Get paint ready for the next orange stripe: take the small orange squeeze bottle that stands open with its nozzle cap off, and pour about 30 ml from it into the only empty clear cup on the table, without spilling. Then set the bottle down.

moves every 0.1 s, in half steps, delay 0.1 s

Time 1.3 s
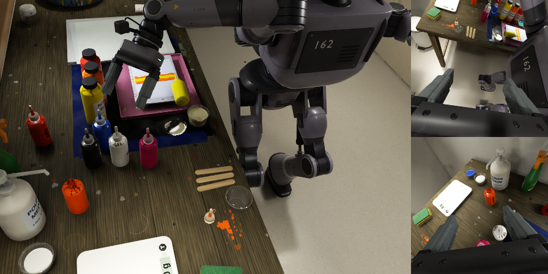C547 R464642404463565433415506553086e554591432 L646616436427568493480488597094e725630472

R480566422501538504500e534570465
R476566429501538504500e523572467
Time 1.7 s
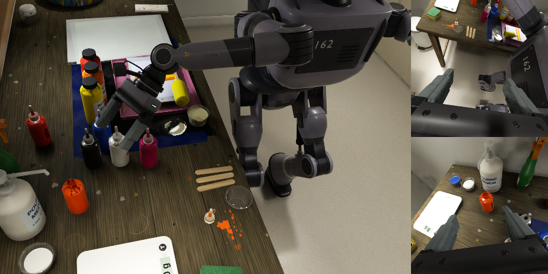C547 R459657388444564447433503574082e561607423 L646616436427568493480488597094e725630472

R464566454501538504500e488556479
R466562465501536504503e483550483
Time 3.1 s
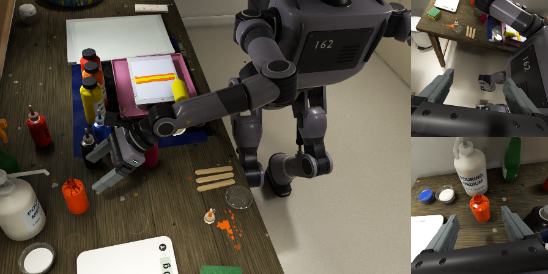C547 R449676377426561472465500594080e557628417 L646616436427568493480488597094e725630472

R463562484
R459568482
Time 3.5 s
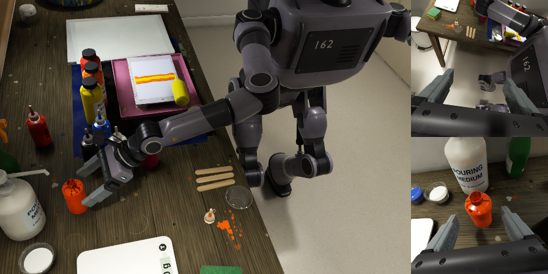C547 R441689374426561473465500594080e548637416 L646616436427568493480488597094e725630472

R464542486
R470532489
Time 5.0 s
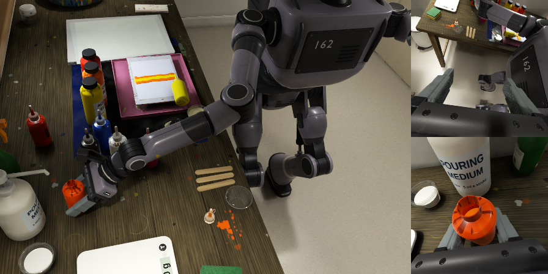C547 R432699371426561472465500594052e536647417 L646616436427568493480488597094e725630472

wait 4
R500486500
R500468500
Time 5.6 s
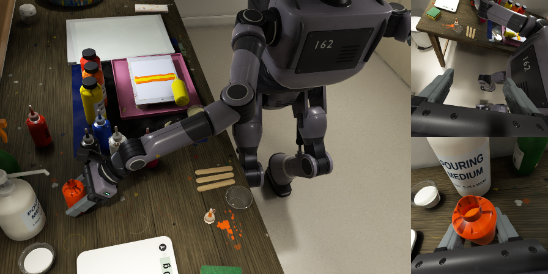C547 R432699371426561472465500594052e535647417 L646616436427568493480488597094e725630472

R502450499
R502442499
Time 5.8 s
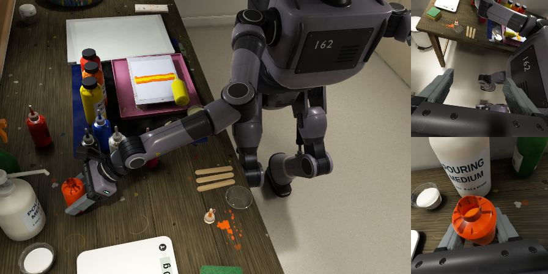C547 R432696371426561472465500594052e536645417 L645616436427568493480488597094e725630472

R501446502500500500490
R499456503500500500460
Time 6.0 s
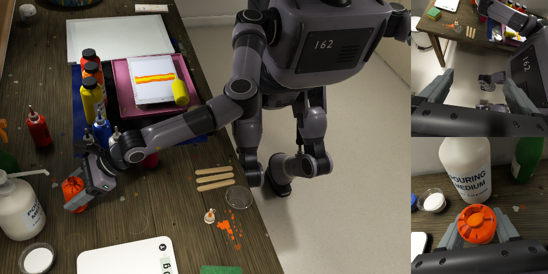C547 R432690371426561472465500594054e537642416 L646616436427568493480488597094e725630472

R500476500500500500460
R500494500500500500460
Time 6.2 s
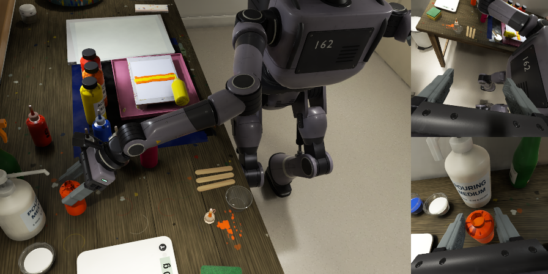C547 R432685371426561472465500594054e538639416 L646616436427568493480488597094e725630472

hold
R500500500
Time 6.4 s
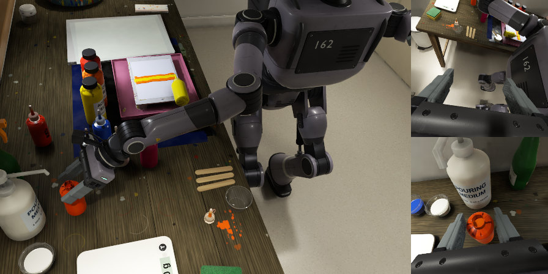C547 R432684371426561472465500594054e538638416 L646616436427568493480488597094e725630472

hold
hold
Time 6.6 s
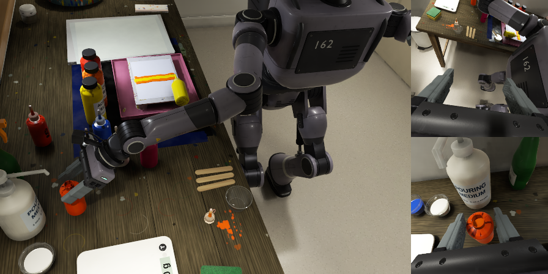C547 R432684371426561472465500594053e538638416 L646616436427568493480488597094e725630472

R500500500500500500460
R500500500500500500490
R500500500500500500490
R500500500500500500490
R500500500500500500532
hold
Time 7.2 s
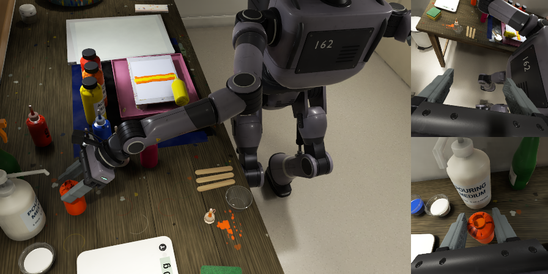C547 R432684371426561472465500594048e538638416 L646616436427568493480488597094e725630472

hold
hold
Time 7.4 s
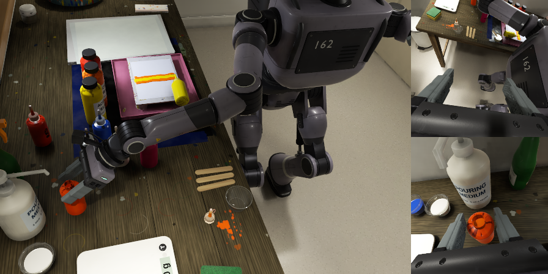C547 R432684371426561472465500594069e538638416 L646616436427568493480488597094e725630472

hold
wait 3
R498518497
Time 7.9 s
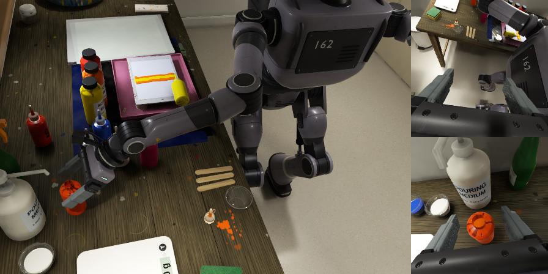C547 R432684371426561472465500594080e538638416 L646616436427568493480488597094e725630472

R494538495
R492548496
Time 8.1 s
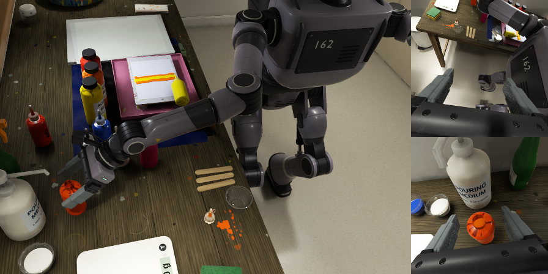C547 R432685371426561472465500594080e537639416 L646616436427568493480488597094e725630472

R493546497
R495540496
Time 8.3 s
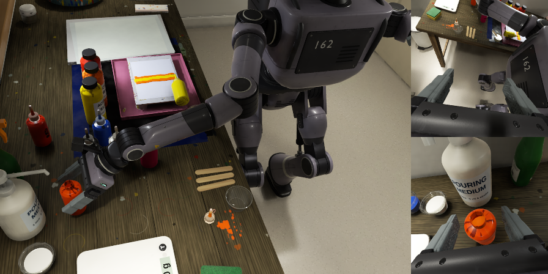C547 R431690370426561472465500594080e536643417 L646616436427568493480488597094e725630472

R495534496
R496526498
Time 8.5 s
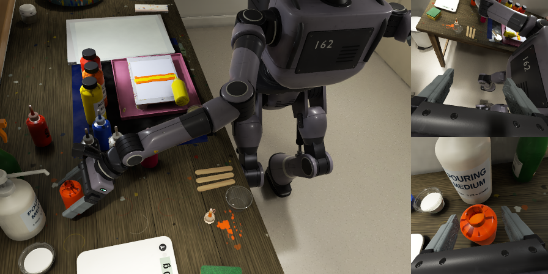C547 R431695370426561472465500594080e534646417 L646616436427568493480488597094e725630472

R498516501
R502508499
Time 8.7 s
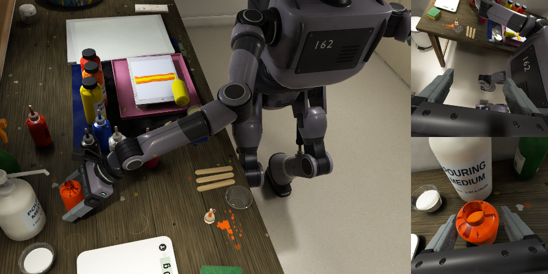C547 R430698370426561472465500594080e533648418 L646616436427568493480488597094e725630472

hold
hold
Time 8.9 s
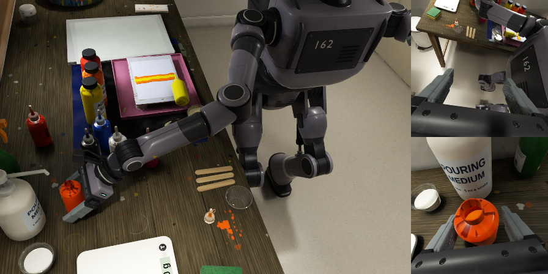C547 R430699370426561472465500594080e533649418 L646616436427568493480488597094e725630472

R500500500500500500460
R500500500500500500460
R500500500500500500460
hold
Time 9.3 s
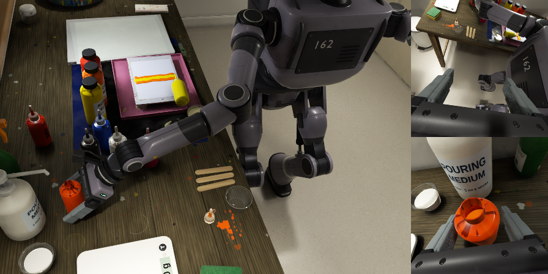C547 R431699369426561472465500594080e533649418 L646616436427568493480488597094e725630472

R500500500500500500460
R500500500500500500460
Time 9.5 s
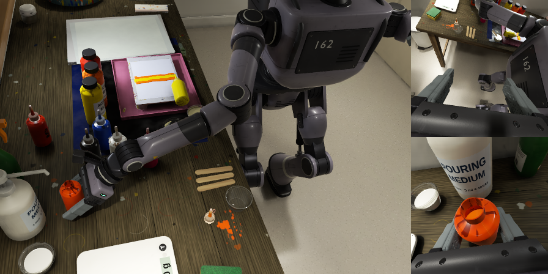C547 R430699369426561472465500594052e533649418 L646616436427568493480488597094e725630472

R500500500500500500490
R500500500500500500490
R500500500500500500490
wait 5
R500486500
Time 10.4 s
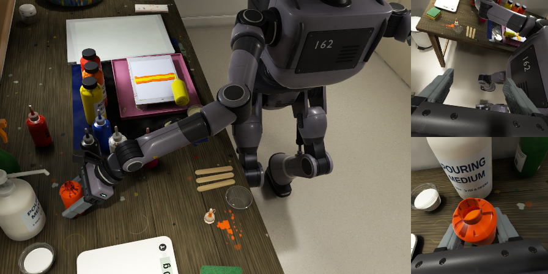C547 R430699369426561472465500594052e533649418 L646616436427568493480488597094e725630472

R500470500
R500452500
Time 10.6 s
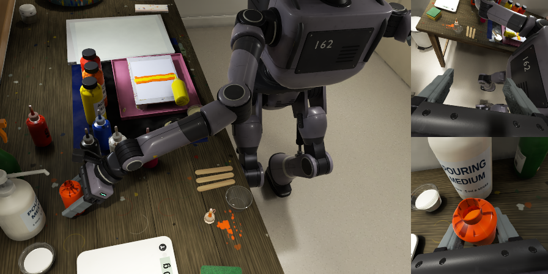C547 R430697369426561472465500594052e533648418 L645616436427568493480488597094e725630472

R500442500
R498444501
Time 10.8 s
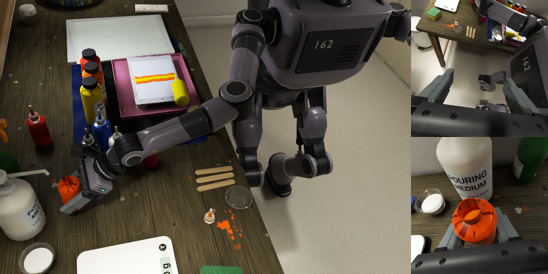C547 R431692369426561472465500594052e534645417 L646616436427568493480488597094e725630472

R500454500
R500474500
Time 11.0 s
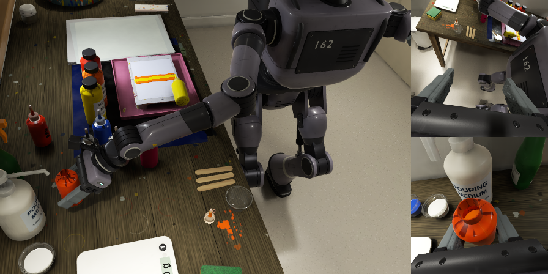C547 R430686370426561472465500594052e535641417 L646616436427568493480488597094e725630472

hold
hold
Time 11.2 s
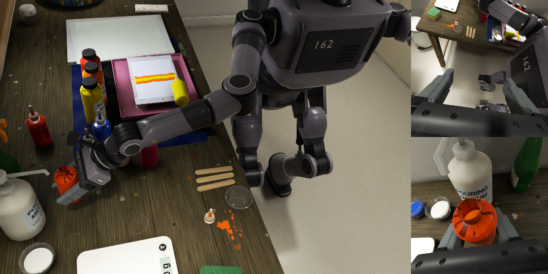C547 R430684370426561472465500594052e535640417 L646616436427568493480488597094e725630472

R512490499499494496500
R523482499499488488500
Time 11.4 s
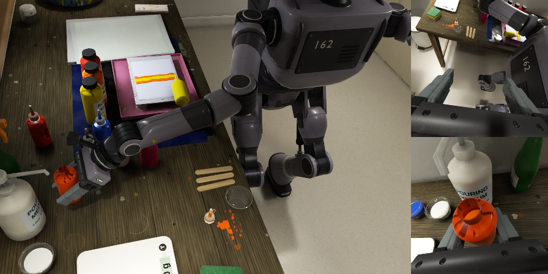C547 R431684370426562472464500593052e535640417 L645616436427568493480488597094e725630472

R535480498499482481500e502428503
R543486499499476477500
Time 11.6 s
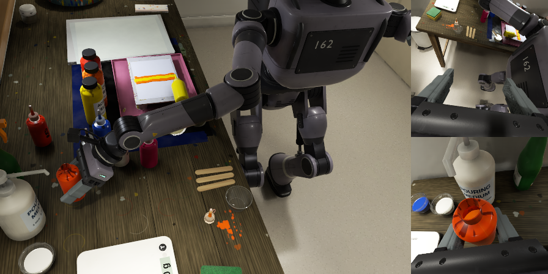C547 R434681369431565468459503591052e536635416 L646616436427568493480488597094e725630472

R559488501497474475500
R570492503497474475500
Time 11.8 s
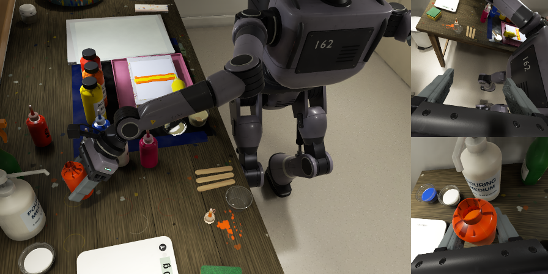C547 R439680369441570461451508587052e536626417 L645616436427568493480488597094e725630472

R581494505497472475500
R589498506499472474500
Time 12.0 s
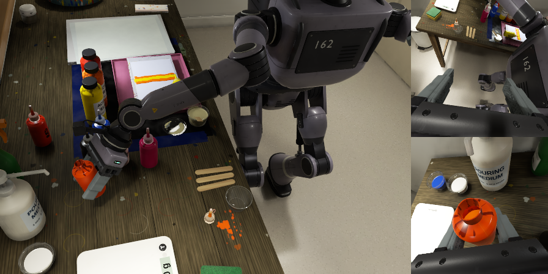C547 R447679370452575455444513582052e537619419 L646616436427568493480488597094e725630472

R601498508499474474500
R612498511499474474500
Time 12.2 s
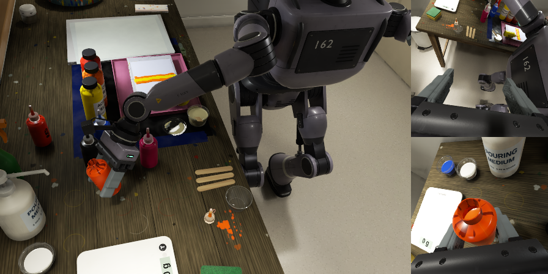C547 R457679370464578450438520576052e540612420 L645616436427568493480488597094e725630472

R614498514499474477500e534450521
R614500514499476477500e532454522
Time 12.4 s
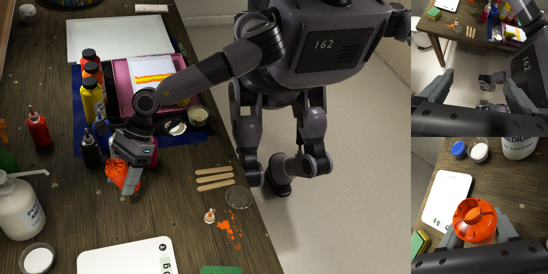C547 R469679371476581446433526569052e544607422 L646616436427568494480488597094e725630472

R613502512499476477500e534464521
R613504512500476478500e534470518
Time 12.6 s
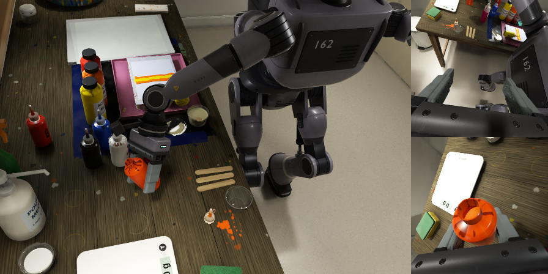C547 R481679373487581443429533563052e547602424 L646616436427568494480488597094e725630472

R613504512500478478500e535472519
R611502513501480480500e534474521
